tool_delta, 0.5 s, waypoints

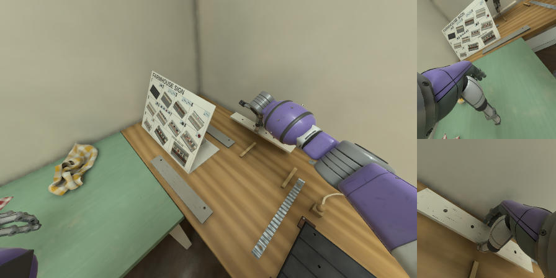R 258 465 510, 2 100 2, 74 -3 67, 46, tips 14 11 124, 25 71 125, 7 72 125, -10 42 56. L -458 393 28, 0 100 0, -50 0 -86, 96, tips 15 12 123, 21 -106 124, 4 -106 125, -13 -107 122. Base. Head 0 47. Camera 501, 0 73 68, 100 0 0

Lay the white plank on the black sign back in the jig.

R429448466501500497485t503537491i497484496m499483494r500501499 L500500500 B500500500 E500500
